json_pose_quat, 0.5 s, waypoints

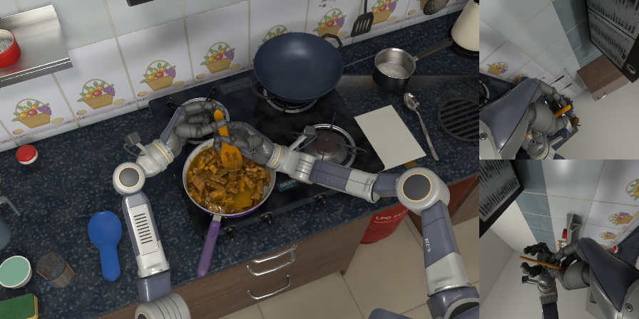R 668 56 407, -17 80 57, 98 22 -1, 0, tips 15 46 121, 32 60 127, 4 55 126, -12 51 121, -24 53 107. L 676 58 480, -25 -96 9, -97 25 0, 16, tips 15 -30 125, 23 -61 126, 6 -61 125, -9 -40 66, -21 -39 60. Base. Camera 42 237 1351, 50 -17 -85, -36 -93 -2
{"right": {"position": [0.668, 0.056, 0.407], "rotation": [0.693, -0.293, -0.358, -0.553], "gripper": 0.000, "thumb": [0.015, 0.046, 0.121], "index": [0.032, 0.060, 0.127], "middle": [0.004, 0.055, 0.126], "ring": [-0.012, 0.051, 0.121], "little": [-0.024, 0.053, 0.107]}, "left": {"position": [0.676, 0.058, 0.480], "rotation": [0.585, 0.414, -0.533, 0.450], "gripper": 0.016, "thumb": [0.015, -0.030, 0.125], "index": [0.023, -0.061, 0.126], "middle": [0.006, -0.061, 0.125], "ring": [-0.009, -0.040, 0.066], "little": [-0.021, -0.039, 0.060]}, "base": [0.000, 0.000, 0.000]}

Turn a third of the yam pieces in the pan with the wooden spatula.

{"right": {"position": [0.668, 0.057, 0.408], "gripper": 0.001, "thumb": [0.018, 0.069, 0.108], "index": [0.026, 0.047, 0.124], "middle": [0.004, 0.055, 0.125], "little": [-0.023, 0.050, 0.106]}, "left": {"gripper": 0.000, "thumb": [0.015, -0.041, 0.125], "index": [0.023, -0.051, 0.126], "middle": [0.006, -0.052, 0.126], "ring": [-0.010, -0.041, 0.065]}}
